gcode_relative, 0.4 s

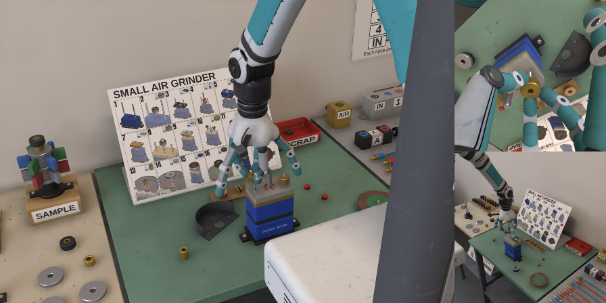R 526 66 176, 1 0 -100, 100 -2 1, 20, tips 0 -18 146, 88 -29 145, 11 15 146, -11 15 146, -89 -29 145. Base. Camera -272 417 775, 80 -29 -53, -37 -93 -5

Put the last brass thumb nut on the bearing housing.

G91 G1 X-0.6 Y-0.8 Z-2.1 A0.0 B0.0 C0.0 S5.0
